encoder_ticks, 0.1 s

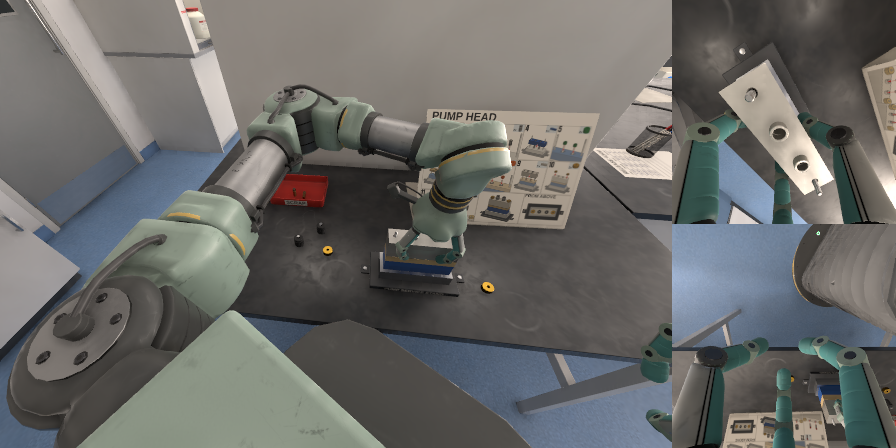R joints 94 45 -59 134 -121 145 126, 326 -205 1032, 0 0 -100, 0 100 0, 41, tips 0 -29 146, 24 14 146, -24 14 146. L joints 96 27 -88 114 -132 119 77, 455 96 931, 14 8 -99, 85 50 16, 57, tips 0 26 152, 34 -23 147, -34 -24 147. Torso joints 295. Base. Head 37 46. Camera 90 47 1332, 56 42 -72, 60 -80 0
3121,2565,1371,3567,668,3700,3482,41,0,-29,146,24,14,146,-24,14,146,3135,2351,1046,3350,543,3399,2929,57,0,26,152,34,-23,147,-34,-24,147,295,0,0,2048,2466,2570

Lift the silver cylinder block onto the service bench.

3121,2566,1372,3568,668,3700,3483,41,0,-29,146,25,14,147,-25,14,147,3134,2350,1059,3346,541,3415,2918,42,0,0,143,30,-7,145,-29,-4,143,296,0,0,2048,2465,2569
